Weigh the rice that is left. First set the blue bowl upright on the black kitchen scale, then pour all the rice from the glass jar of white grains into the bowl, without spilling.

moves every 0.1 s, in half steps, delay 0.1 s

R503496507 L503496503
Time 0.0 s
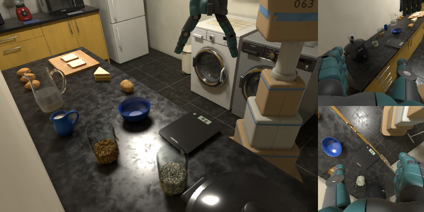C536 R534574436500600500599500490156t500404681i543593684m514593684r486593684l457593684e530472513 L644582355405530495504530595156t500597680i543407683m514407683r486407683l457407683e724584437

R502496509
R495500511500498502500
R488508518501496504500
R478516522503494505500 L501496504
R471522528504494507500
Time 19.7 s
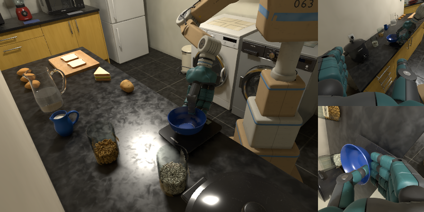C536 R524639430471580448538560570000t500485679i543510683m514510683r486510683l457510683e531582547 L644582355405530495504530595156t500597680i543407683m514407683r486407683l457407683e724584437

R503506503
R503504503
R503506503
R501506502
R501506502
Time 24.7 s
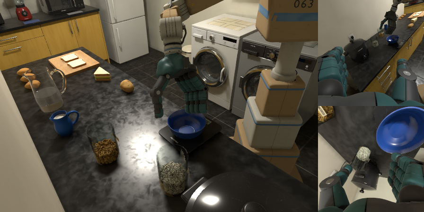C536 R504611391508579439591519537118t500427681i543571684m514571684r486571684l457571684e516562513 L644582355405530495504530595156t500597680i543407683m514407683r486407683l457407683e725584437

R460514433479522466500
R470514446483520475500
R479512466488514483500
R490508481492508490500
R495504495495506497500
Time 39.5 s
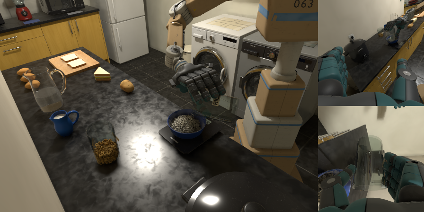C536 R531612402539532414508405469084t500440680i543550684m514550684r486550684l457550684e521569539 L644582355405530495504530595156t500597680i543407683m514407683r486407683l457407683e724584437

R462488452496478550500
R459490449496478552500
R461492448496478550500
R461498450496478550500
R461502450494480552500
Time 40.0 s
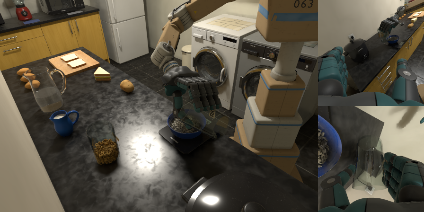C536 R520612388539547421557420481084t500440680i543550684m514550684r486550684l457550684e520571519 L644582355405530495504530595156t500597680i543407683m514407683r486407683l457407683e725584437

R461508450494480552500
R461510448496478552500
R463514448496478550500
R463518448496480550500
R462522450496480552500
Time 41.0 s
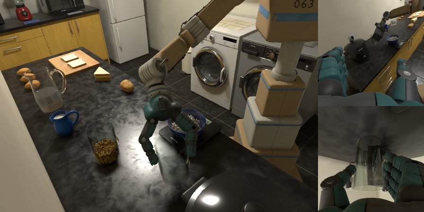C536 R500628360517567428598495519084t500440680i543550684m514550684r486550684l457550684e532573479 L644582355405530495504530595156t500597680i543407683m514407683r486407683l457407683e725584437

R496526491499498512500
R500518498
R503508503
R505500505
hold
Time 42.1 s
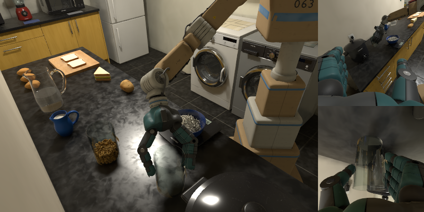C536 R498634358515567428598500520088t500438680i543551684m514551684r486551684l457551684e535572474 L644582355405530495504530595156t500597680i543407683m514407683r486407683l457407683e725584437

Rt500498500i500503500m500503500r500503500l500503500
Rt500492500i500511500m500513500r500511500l500511500
Rt500485500i500516500m500517500r500516500l500516500
Rt500485500i500516500m500516500r500516500l500516500
Rt500492500
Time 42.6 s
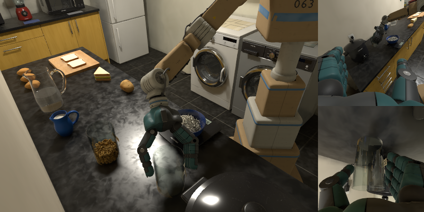C536 R499634358515567428598500520110t500429680i543565684m514565684r486565684l457565684e535573474 L644582355405530495504530595156t500597680i543407683m514407683r486407683l457407683e725584437

Rt500499500
hold
R504488509
R503484515
R500474527
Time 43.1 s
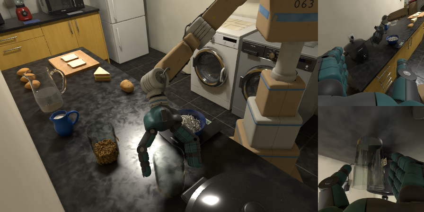C536 R498633359515568428598500520121t500425680i543571684m514571684r486571684l457571684e534573476 L644582355405530495504530595156t500597680i543407683m514407683r486407683l457407683e725584437

R497464538
R494454550
R492444558
R492436560
R492430562
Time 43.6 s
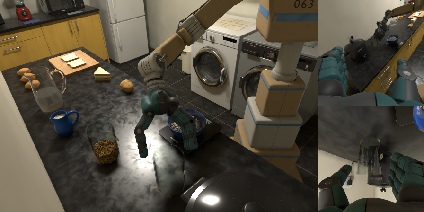C536 R496622371514568428598500519121t500425680i543571684m514571684r486571684l457571684e525573494 L644582355405530495504530595156t500597680i543407683m514407683r486407683l457407683e725584437

R492424560
R492418560
R493418556
R494424550
R495438540
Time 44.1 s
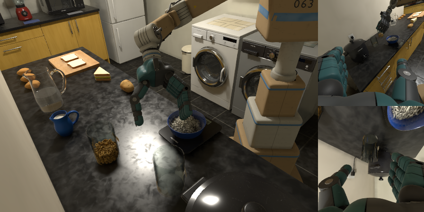C536 R494602385514568428598500519121t500425680i543571684m514571684r486571684l457571684e515558512 L644582355405530495504530595156t500597680i543407683m514407683r486407683l457407683e725584437

R496456528
R498472516
hold
R501494504
hold
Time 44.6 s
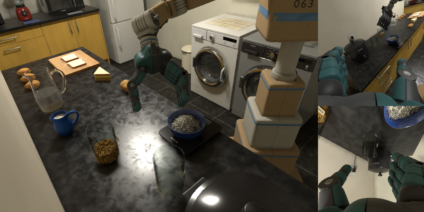C536 R493596389514567428598500520121t500425680i543571684m514571684r486571684l457571684e512552515 L644582355405530495504530595156t500597680i543407683m514407683r486407683l457407683e725584437

hold
hold
hold
R505494505
hold
hold
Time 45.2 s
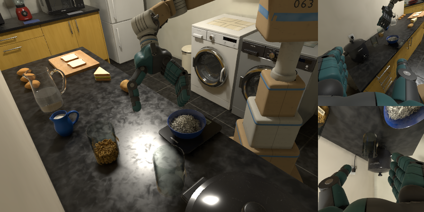C536 R493596389515567428598500520121t500425680i543571684m514571684r486571684l457571684e512552516 L644582355405530495504530595156t500597680i543407683m514407683r486407683l457407683e725584437

hold
hold
hold
hold
hold
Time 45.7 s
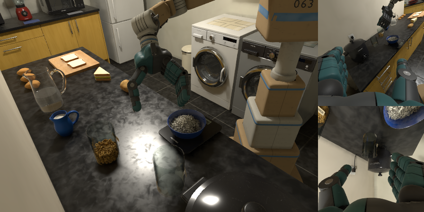C536 R493596389515567428598500520121t500425680i543571684m514571684r486571684l457571684e512552516 L644582355405530495504530595156t500597680i543407683m514407683r486407683l457407683e725584437

hold
hold
hold
hold
hold
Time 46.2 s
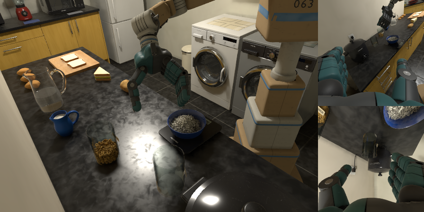C536 R493596389515567428598500520121t500425680i543571684m514571684r486571684l457571684e512552516 L644582355405530495504530595156t500597680i543407683m514407683r486407683l457407683e725584437

done
